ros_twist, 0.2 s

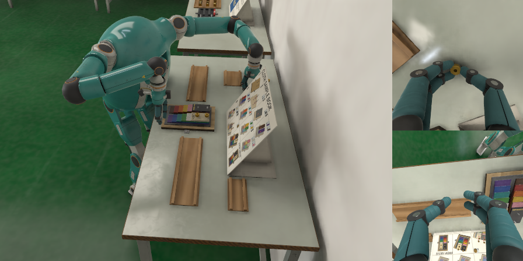R 433 -246 997, 0 1 -100, -57 82 0, 23, tips 0 -21 145, 12 19 146, -12 20 147. L 489 347 866, 0 0 -100, 100 0 0, 9, tips 0 12 144, 12 -15 146, -12 -12 145. Base. Camera 1231 -956 1813, -50 58 -64, 75 66 1

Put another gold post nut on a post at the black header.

right_twist: {linear: {x: 0.000, y: 0.000, z: 0.000}, angular: {x: 0.00, y: 0.00, z: 0.00}}
right_gripper: {position: 0.024}
right_thumb: {thumb_x: 0.000, thumb_y: 0.000, thumb_z: 0.000}
right_index: {index_x: 0.000, index_y: 0.000, index_z: 0.000}
right_middle: {middle_x: 0.000, middle_y: 0.000, middle_z: 0.000}
left_twist: {linear: {x: -0.001, y: -0.001, z: 0.030}, angular: {x: 0.00, y: 0.00, z: 0.00}}
left_gripper: {position: 0.000}
left_thumb: {thumb_x: 0.000, thumb_y: 0.000, thumb_z: 0.000}
left_index: {index_x: 0.000, index_y: 0.000, index_z: 0.000}
left_middle: {middle_x: 0.000, middle_y: 0.000, middle_z: 0.000}
cmd_vel: {linear: {x: 0.000, y: 0.000}, angular: {z: 0.00}}
